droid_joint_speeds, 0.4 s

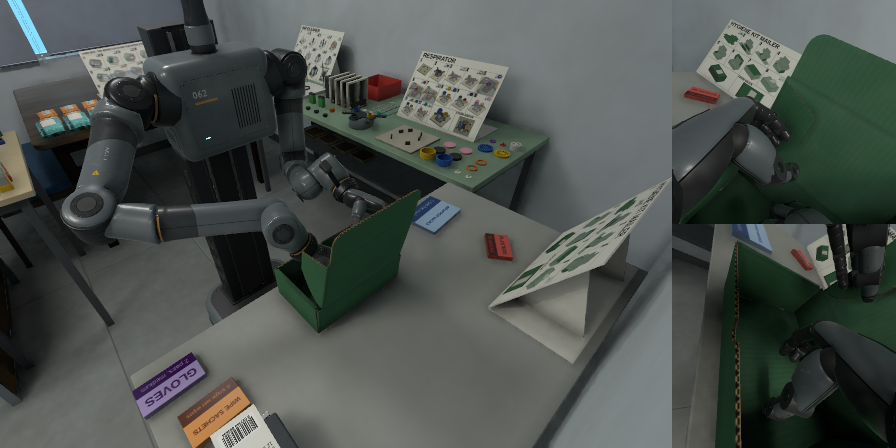R joints 50 47 -68 105 54 -50 15, 551 -22 821, -2 -5 -100, 57 82 -5, 69, tips 16 4 124, 27 88 125, 6 90 125, -16 89 121. L joints 1 -4 -27 109 -34 -51 100, 610 60 948, 66 -57 -50, -67 -74 -4, 33, tips 17 -21 124, 26 -70 124, 6 -73 125, -15 -73 121. Torso joints 638. Base. Camera 1012 -360 1458, -62 48 -62, 64 77 -4

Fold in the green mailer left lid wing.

[0.00, 0.00, 0.00, 0.00, 0.01, 0.00, 0.00, 0.29, 0.000, 0.000, 0.000, 0.000, 0.003, -0.001, 0.000, -0.002, 0.001, 0.000, 0.000, 0.000, 0.00, -0.01, 0.00, 0.00, 0.00, 0.00, -0.01, 0.63, 0.000, 0.000, 0.000, 0.000, -0.004, 0.001, 0.000, 0.000, 0.000, 0.000, 0.000, 0.000, -0.002, 0.000, 0.000, 0.000]
